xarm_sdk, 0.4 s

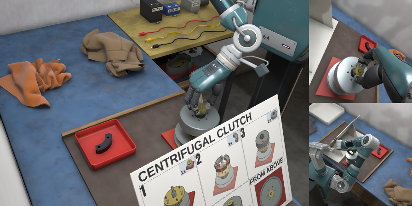R 448 17 161, 1 1 -100, 92 -38 0, 20, tips 14 28 124, 23 63 125, 5 63 125, -10 43 56, -22 42 51. Base. Camera 1017 379 743, -54 -52 -66, -73 68 6
arm.set_servo_cartesian([448.0, 16.8, 160.9, 179.8, -0.6, 67.4])
arm.set_gripper_position(181)
arm.move_thumb(14.0, 27.9, 124.1)
arm.move_index(23.4, 63.4, 125.2)
arm.move_middle(5.2, 63.2, 125.0)
arm.move_ring(-10.1, 43.1, 55.8)
arm.move_little(-22.1, 42.3, 50.9)
base.move(0.0, 0.0, 0.0)

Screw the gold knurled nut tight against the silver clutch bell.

arm.set_servo_cartesian([448.1, 16.8, 160.2, 180.2, 0.0, 14.4])
arm.set_gripper_position(52)
arm.move_thumb(17.1, 39.3, 121.1)
arm.move_index(22.4, 56.9, 123.1)
arm.move_middle(5.2, 58.7, 122.8)
arm.move_ring(-10.2, 43.3, 55.7)
arm.move_little(-21.7, 42.3, 50.8)
base.move(0.1, 0.0, 0.0)
